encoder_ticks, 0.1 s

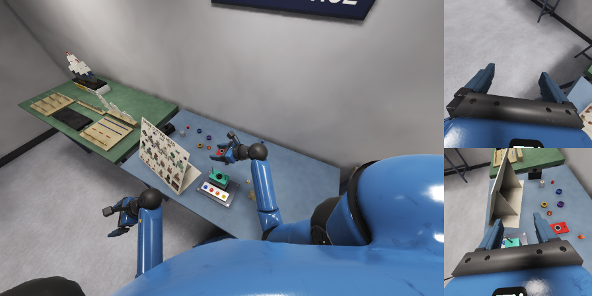R joints 3 -2 126 41 -82 140, 511 -90 1055, 56 62 -55, 75 -67 0, 64. L joints -8 -16 130 -59 -109 -106, 320 365 1001, 0 82 -57, 100 0 0, 94. Torso joints 729. Base. Camera 101 -18 1646, 58 -14 -80, -24 -97 0
2077,2023,3487,2512,1111,3636,64,1958,1867,3527,1372,803,842,94,729,0,0,2048

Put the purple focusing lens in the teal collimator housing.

2074,2136,3417,2506,1080,3666,61,1958,1867,3527,1373,802,842,94,729,0,0,2048
